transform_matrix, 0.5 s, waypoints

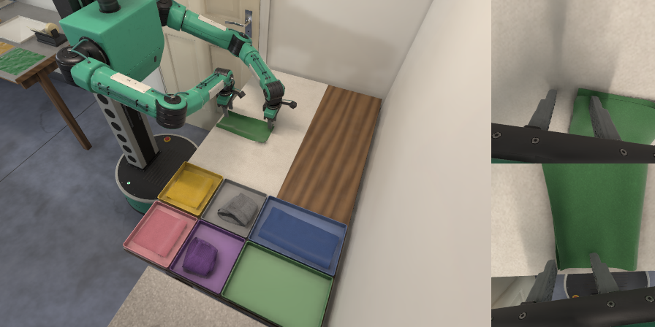R 478 130 42, 4 9 -100, 9 -99 -8, 46. L 698 166 23, 0 10 -99, 1 -99 -10, 46. Base. Camera 1026 -813 1013, -27 55 -79, 90 43 0
right matrix: 0.995 0.091 0.035 0.478 0.088 -0.992 0.085 0.130 0.043 -0.082 -0.996 0.042; gripper: 0.046
left matrix: 1.000 0.013 -0.004 0.698 0.013 -0.995 0.104 0.166 -0.003 -0.104 -0.995 0.023; gripper: 0.046
base: 0.000 0.000 0.000

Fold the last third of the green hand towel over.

right matrix: 0.942 0.295 0.159 0.480 0.297 -0.955 0.008 0.116 0.154 0.039 -0.987 0.049
left matrix: 1.000 0.014 -0.003 0.705 0.014 -0.995 0.104 0.183 -0.002 -0.104 -0.995 0.017
base: 0.000 0.000 0.001
